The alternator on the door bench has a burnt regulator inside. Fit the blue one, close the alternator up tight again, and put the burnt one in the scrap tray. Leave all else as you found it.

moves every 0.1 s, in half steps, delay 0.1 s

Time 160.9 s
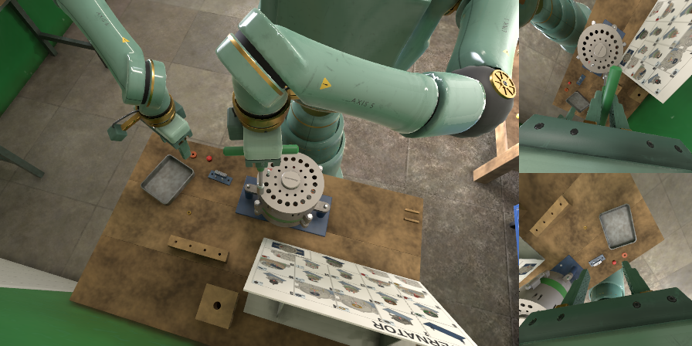C566 R453651333499600499422500563058e413578390 L501611301498600498500498400014e570579311

L498502494500520500500e497506502
hold
hold
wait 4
L500496504
hold
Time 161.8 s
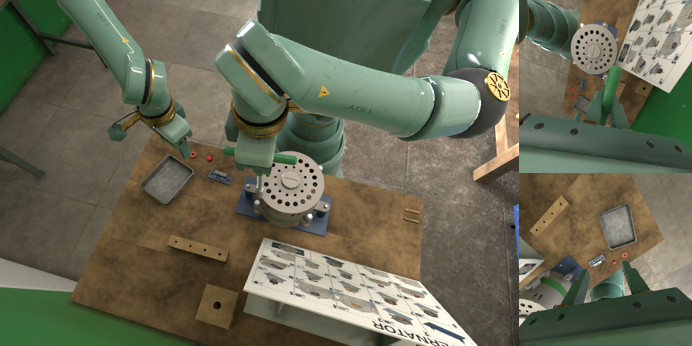C566 R453651333499600499422500563058e413578390 L501612300498600499487499401014e569581312

hold
hold
L500506500500506500500
L497514499499510503500
L496524500499512503500
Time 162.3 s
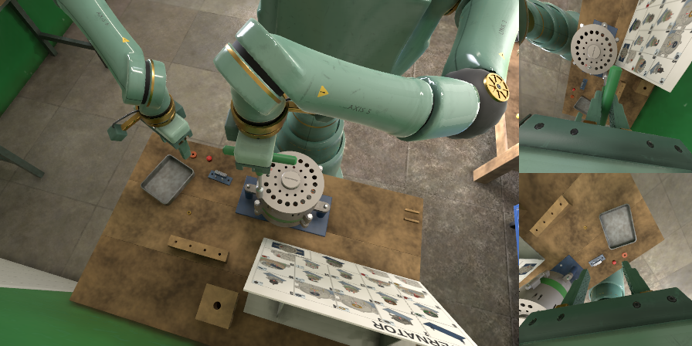C566 R453651333499600499422500563058e413578390 L500612300498600499485499401014e569581312

L496530500500512500500
L496532500499510498500
L498530501500506500500
L499522503
L501514502
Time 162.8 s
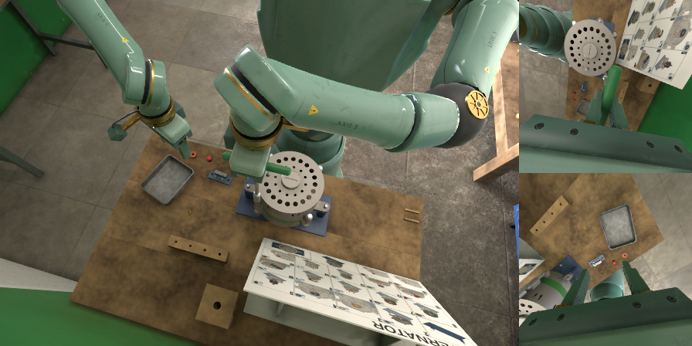C566 R453651333499600499422500563058e413578390 L499620300497600499477498403014e568588312

hold
L500500500
hold
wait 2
L503500501
L503504498
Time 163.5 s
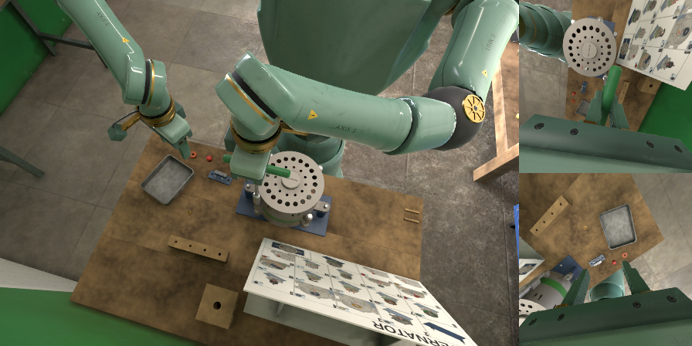C566 R453651333499600499422500563058e413578390 L499622300497600499477498403014e568590312

L503506498
L502508499
L501506502500476500500
L501502502500432500500
L501498502500398500500
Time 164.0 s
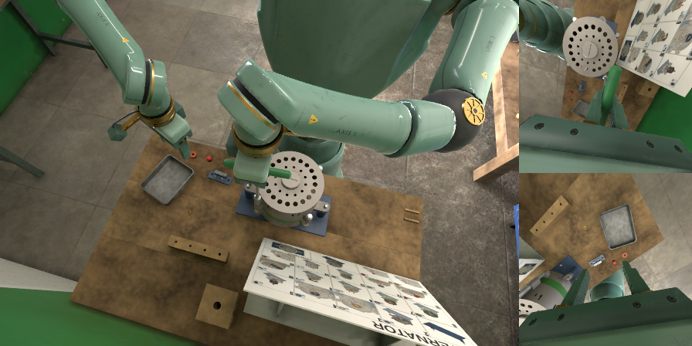C566 R453651333499600499422500563058e413578390 L500624300497600499489499401014e569591312

L501498502500386500500
L499498503499386498500
L499496503499386498500
L499496503499386498500
L501496502500386500500
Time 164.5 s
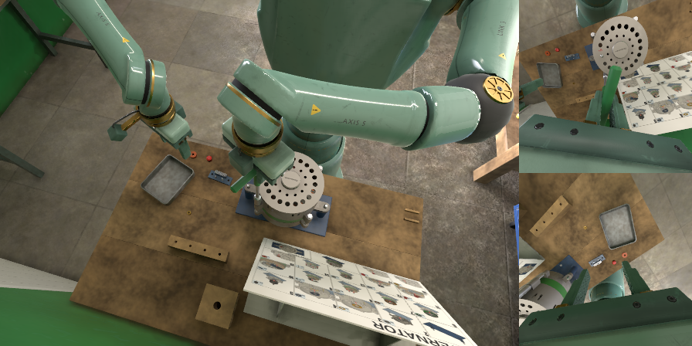C566 R453651333499600499422500563058e413578390 L503624302500600497579498439014e571582310

L501496502500386500500
L500496500500384500500
L500496500500384500500
L500496500499384498500
L501496502499384498500
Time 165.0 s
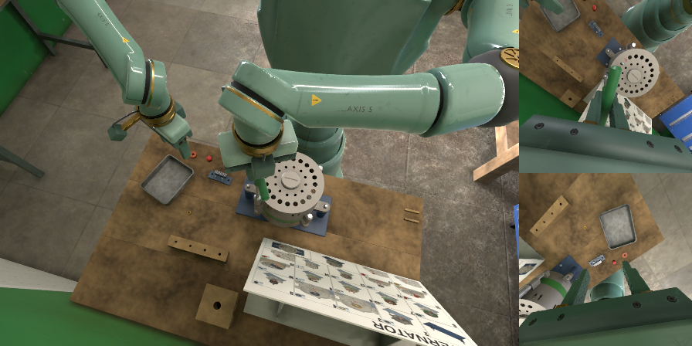C566 R453651333499600499422500563058e413578390 L503624305502600499593498537014e572573311

L501496502499384498500
L501496502497386499500
L500496500499386498500
L502496499500386500500e493456519
L502496499500386500500
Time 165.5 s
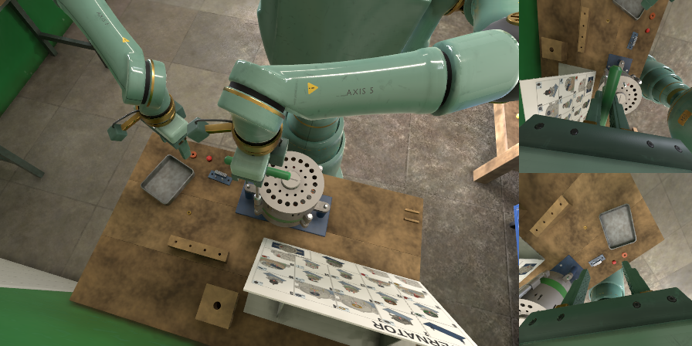C566 R453651333499600499422500563058e413578390 L500624307503600502515498599014e571563314

L502496499497384499500e494474513
L502496499499386498500e496492505
L503496498499386498500e501498502
L502498499499384498500e499500503
L503498501499386498500e500502500
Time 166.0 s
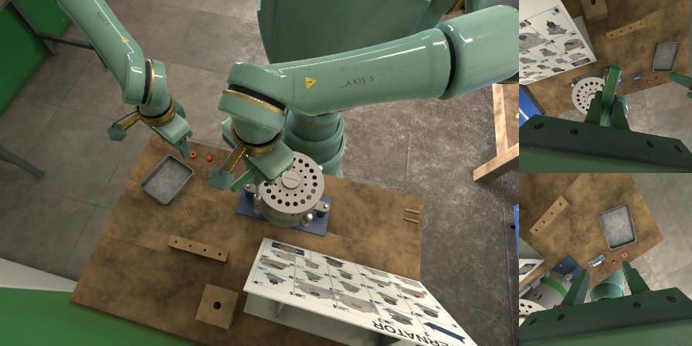C566 R453651333499600499422500563058e413578390 L497623306500600503422498563014e570558316

L503498501499386498500e501498502
L503498501499384498500e498500501
L504498502499384498500e501498502
L504498502499384498500
L504498502499386498500
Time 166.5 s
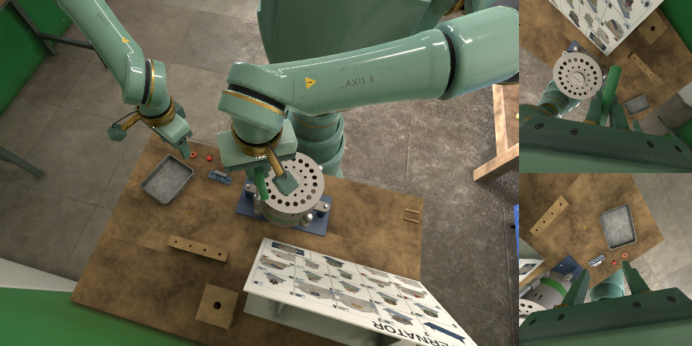C566 R453651333499600499422500563058e413578390 L497623302497600502407498464014e570558316

L503496501499410498500
L503490501499454498500
L503486501
L504486502499516498500
L501492502500560500500
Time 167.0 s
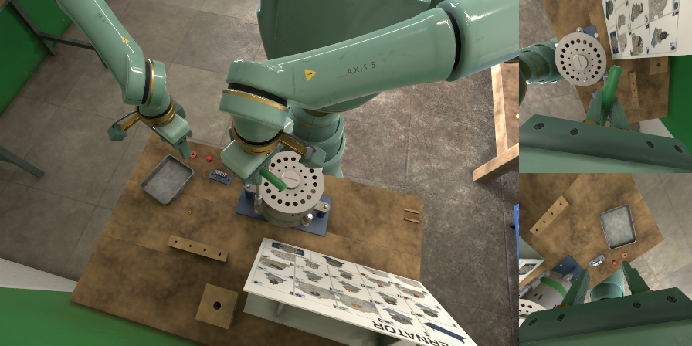C566 R453651333499600499422500563058e413578390 L498622301497600500435498424014e569553319

L500496500500596500500
L500498500500610500500
L501500502500612500500
L499500503500614500500
L498498501500614500500
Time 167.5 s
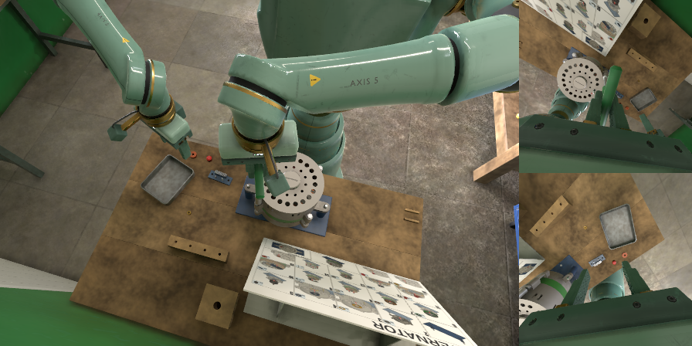C566 R453651333499600499422500563058e413578390 L497621304498600502400498501014e571560315

L498498501500614500500
L500498500500612500500
L500498500499612498500
L498500501499612498500
L499500503500614500500
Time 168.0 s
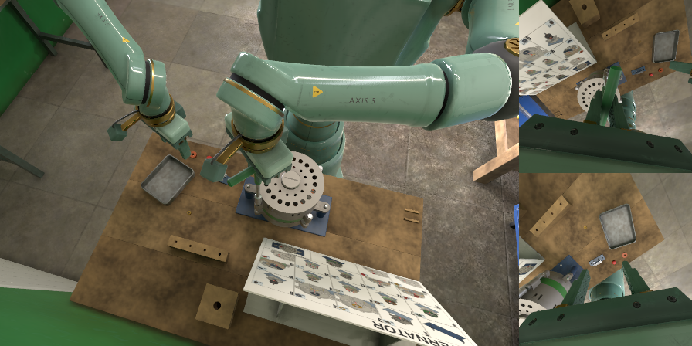C566 R453651333499600499422500563058e413578390 L498621306501600502450499586014e572570311

L499500503500614500500
L501498502500614500500
L501500502500614500500
L501500502500614500500
L501500502499614498500
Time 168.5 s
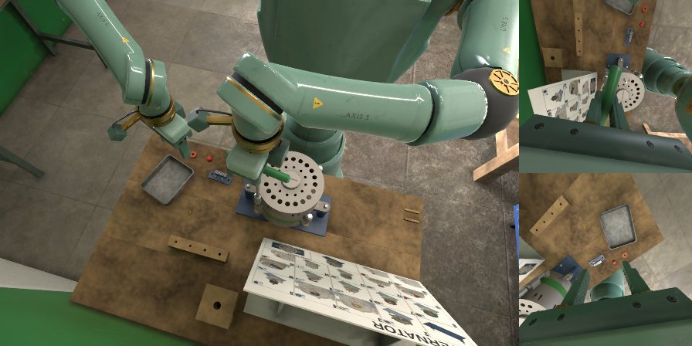C566 R453651333499600499422500563058e413578390 L502621306503600501548498588014e571579310

L502498503499614498500
L500498504500614500500
L501498502500614500500
L501498502500614500500
L501498502500614500500e499510503
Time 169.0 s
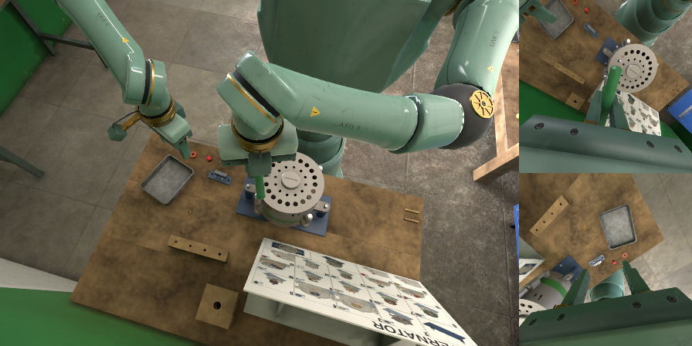C566 R453651333499600499422500563058e413578390 L504621304502600498600498503014e569588311

L501498502500612500500e503500501
L503498501500612500500e502498499
L501498502501608502500e502500499
L500498500501594502500e502496499
L500498500500576500500
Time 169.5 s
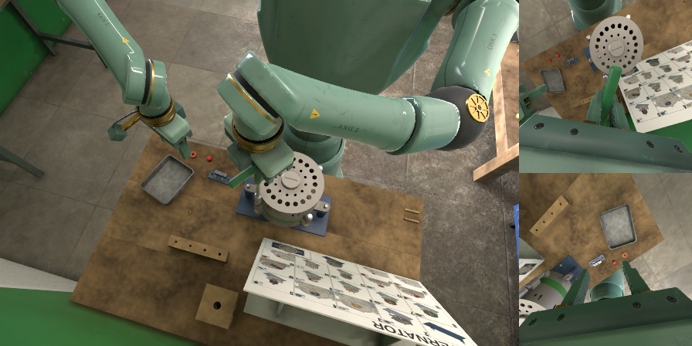C566 R453651333499600499422500563058e413578390 L502621301499600497557498418014e569589312

L501498502500556500500e498502501
L499498503500538500500e500496500
L500498500500518500500
Le503490498
hold
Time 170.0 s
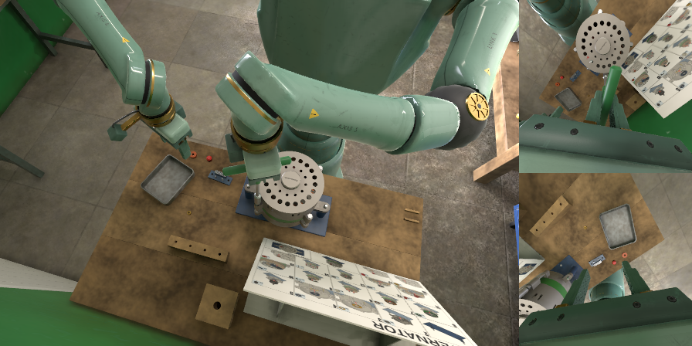C566 R453651333499600499422500563058e413578390 L501622300498600498523499403014e569589312

hold
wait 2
L503500501
L503504501
L503508501
L500508500500484500500
